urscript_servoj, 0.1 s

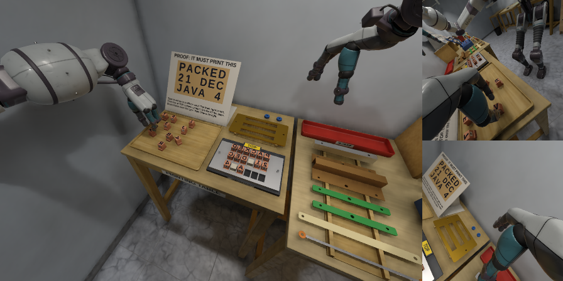R joints 87 64 -28 119 -115 95 -142, 685 -369 254, 0 0 -100, 100 0 0, 119, tips 21 -14 152, 30 130 154, 6 130 154. L joints 120 44 -93 78 126 -86 -93, 761 221 61, 0 0 -100, 56 83 0, 15, tips 21 -33 153, 23 -83 155, 9 -55 93. Torso joints 340. Base. Head -3 46. Camera 243 -4 491, 70 -3 -72, -5 -100 0
servoj([1.5251, 1.1226, -0.4816, 2.0758, -2.0148, 1.6517, -2.4814]) # right
rq_move(0) # right
set_thumb([0.021, -0.014, 0.152]) # right
set_index([0.030, 0.130, 0.154]) # right
set_middle([0.006, 0.130, 0.154]) # right
servoj([2.1005, 0.7677, -1.6173, 1.3548, 2.1946, -1.5022, -1.6280]) # left
rq_move(223) # left
set_thumb([0.021, -0.033, 0.153]) # left
set_index([0.023, -0.083, 0.155]) # left
set_middle([0.009, -0.055, 0.093]) # left
set_torso([0.340])
set_base([0.000, 0.000, 0.0000])
set_head([-0.0496, 0.8000])

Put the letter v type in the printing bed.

set_thumb([0.021, -0.013, 0.152]) # right
set_middle([0.006, 0.130, 0.155]) # right
servoj([2.0977, 0.7692, -1.6171, 1.3579, 2.1924, -1.4994, -1.6279]) # left
rq_move(222) # left
set_base([0.000, 0.000, 0.0001])
